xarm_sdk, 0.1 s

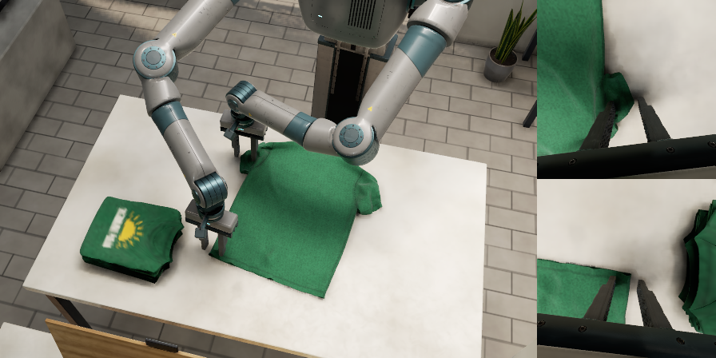R 699 -150 18, 10 0 -100, 0 -100 0, 40. L 377 -193 19, 0 0 -100, 10 -100 0, 43. Base. Camera 1282 241 1405, -51 -20 -84, -37 93 0
right.set_servo_cartesian([699.1, -149.6, 17.6, -179.9, -5.7, 0.0])
right.set_gripper_position(268)
left.set_servo_cartesian([376.7, -192.5, 19.3, -179.9, 0.1, 5.6])
left.set_gripper_position(283)
base.move(0.0, 0.0, 0.0)

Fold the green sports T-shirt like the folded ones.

right.set_servo_cartesian([699.4, -149.2, 14.3, -179.9, -5.7, 0.0])
left.set_servo_cartesian([376.8, -192.3, 17.0, -180.0, 0.0, 5.6])
base.move(0.1, 0.0, 0.0)
